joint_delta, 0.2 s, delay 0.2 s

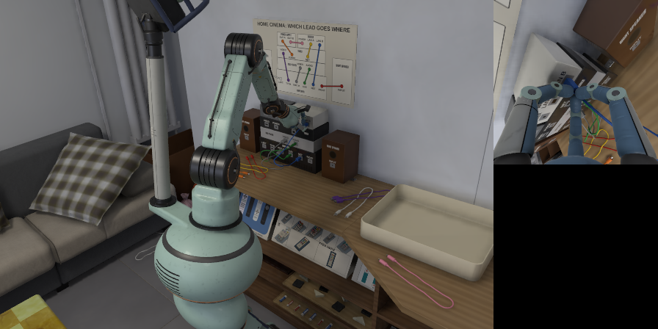R joints -22 27 109 62 -22 130, 612 174 241, 77 -2 -64, -64 -3 -77, 4, tips 0 -13 138, 7 4 137, -8 4 137. Torso joints 277. Base. Camera -716 -866 923, 61 65 -45, 70 -71 -7

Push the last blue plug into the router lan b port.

R504508485506504491496t500499498i498499494m502499494 B500500500
